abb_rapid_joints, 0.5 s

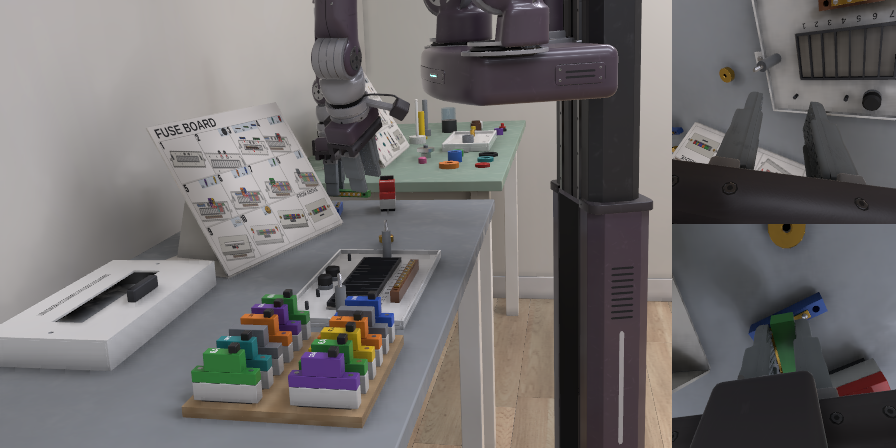R joints 46 56 28 92 3 4 -23, 305 -441 57, 1 0 -100, -44 -90 0, 20. L joints -8 16 56 105 67 26 -95, 273 67 170, -18 -38 -91, 57 71 -41, 37. Torso joints 852. Base. Camera 378 1518 427, -3 -97 -22, -100 5 -6
T_ROB_R: MoveAbsJ [45.9,55.6,28.1,91.6,3.2,4.4,-22.7], vmax, fine, tool0;
T_ROB_R: g_MoveTo 20.3;
T_ROB_L: MoveAbsJ [-8.3,16.3,56.3,104.5,66.7,25.7,-95.2], vmax, fine, tool0;
T_ROB_L: g_MoveTo 36.5;
Set_torso [851.9];
Set_base [0.0,0.0,0.0];

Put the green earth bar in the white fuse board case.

T_ROB_R: MoveAbsJ [46.7,34.5,64.5,76.1,31.7,7.0,-46.3], vmax, fine, tool0;
T_ROB_R: g_MoveTo 0.1;
T_ROB_L: MoveAbsJ [-17.8,21.3,58.0,97.8,77.7,30.7,-93.3], vmax, fine, tool0;
Set_base [0.1,-0.1,0.0];
